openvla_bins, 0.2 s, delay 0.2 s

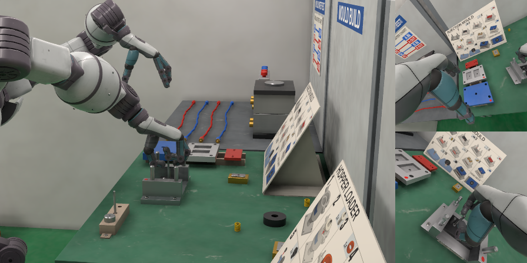R -83 108 1646, 9 96 25, 100 -10 2, 9, tips 24 38 133, 26 78 135, 9 56 86. L -175 -162 1859, 0 97 25, -99 4 -12, 119, tips 21 14 152, 30 -130 154, 6 -130 154. Camera 1381, -1 -97 -25

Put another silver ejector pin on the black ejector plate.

128 117 125 128 128 128 20 128 128 128 128 128 128 128 128 129 128 128 128 128 128 128 255 128 128 128 128 128 128 128 128 128
